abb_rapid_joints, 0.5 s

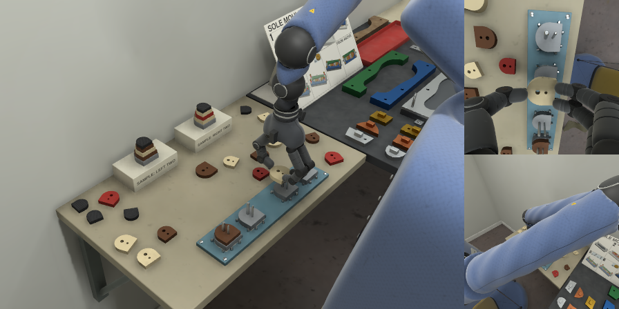R joints 122 33 -125 139 -59 6 6, 510 -139 84, 0 1 -100, -100 -5 0, 43, tips 0 -35 159, 15 31 160, -15 30 160. Torso joints 630. Base. Camera -119 675 967, 55 -55 -63, -71 -71 1
MoveAbsJ [121.6,32.7,-125.0,138.5,-59.4,5.6,6.4], vmax, fine, tool0;
g_MoveTo 42.9;
Set_thumb [0.0,-34.9,159.0];
Set_index [15.2,30.7,160.1];
Set_middle [-15.2,30.5,160.3];
Set_torso [629.8];
Set_base [0.0,0.0,0.0];

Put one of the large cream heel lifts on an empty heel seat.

MoveAbsJ [121.7,33.7,-125.7,139.4,-60.1,5.5,5.4], vmax, fine, tool0;
g_MoveTo 28.2;
Set_thumb [0.0,-28.4,156.4];
Set_index [15.2,25.3,158.4];
Set_middle [-15.2,24.6,158.3];
Set_base [-0.1,-0.1,0.0];
